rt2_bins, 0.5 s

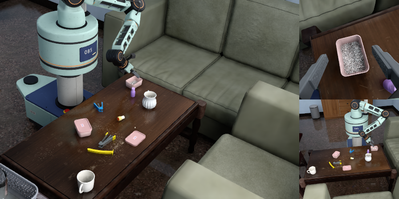R 346 183 517, 11 66 -74, 99 -16 0, 80. Camera 1422 -1424 1696, -41 71 -58, 83 56 9

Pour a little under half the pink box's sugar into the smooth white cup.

0 127 135 115 128 128 135 0
